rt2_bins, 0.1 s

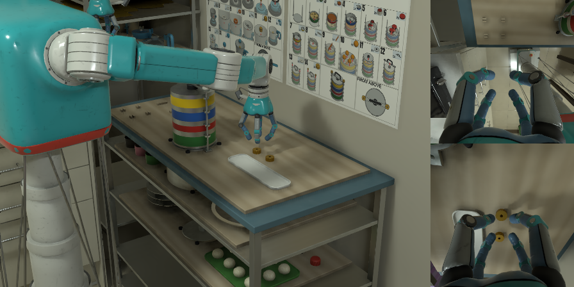R 585 -183 65, 0 -1 -100, 71 -71 1, 38, tips 0 -26 123, 26 0 123, 0 25 123, -25 0 123. L 364 327 300, 1 0 -100, 64 -76 0, 38, tips 0 26 123, 26 0 123, 0 -26 123, -25 0 123. Base. Camera -493 -1446 750, 54 74 -39, 80 -60 -2

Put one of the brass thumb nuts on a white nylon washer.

0 128 129 120 128 128 128 178 128 128 128 128 128 128 128 128 128 128 128 128 128 129 128 128 128 128 178 128 128 128 128 128 128 128 128 128 128 128 128 128 128 128
